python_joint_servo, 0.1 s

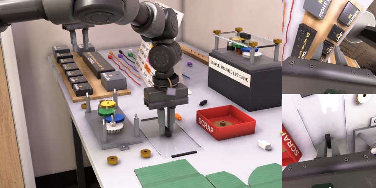R joints 102 33 -125 85 -63 13 -130, 580 -329 821, 0 0 -100, -100 -3 0, 14. L joints 119 29 -111 126 -70 17 -66, 434 192 954, 0 0 -100, -94 -33 0, 35. Torso joints 661. Base. Camera 251 -1207 1272, 27 90 -35, 95 -30 -3
right.servo_j([1.788, 0.582, -2.176, 1.482, -1.104, 0.221, -2.273])
right.gripper.move(0.014)
left.servo_j([2.073, 0.501, -1.939, 2.191, -1.220, 0.289, -1.148])
left.gripper.move(0.035)
torso.move(0.661)
base.move(0.000, 0.000, 0.000)

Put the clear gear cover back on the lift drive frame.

right.servo_j([1.794, 0.583, -2.174, 1.486, -1.108, 0.223, -2.271])
right.gripper.move(0.007)
